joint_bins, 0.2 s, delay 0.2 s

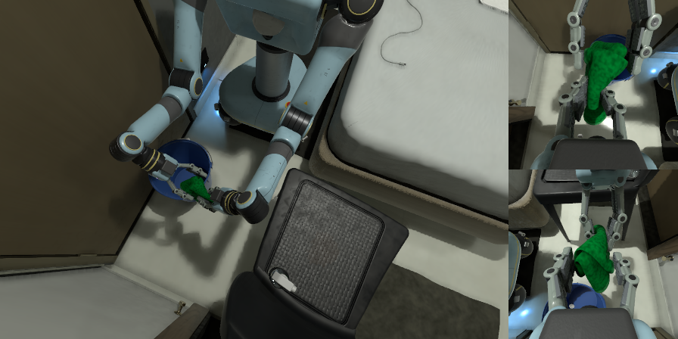R joints 63 -7 76 41 -105 -71, 663 -25 531, 0 71 -71, 100 0 0, 66. L joints 65 -8 68 40 -101 -75, 680 12 510, 0 -71 -70, -100 0 0, 13. Torso joints 45. Camera 781 216 1263, -31 -12 -94, -38 93 1

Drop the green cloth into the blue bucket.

128 128 128 127 128 128 66 128 128 128 128 128 128 17 128
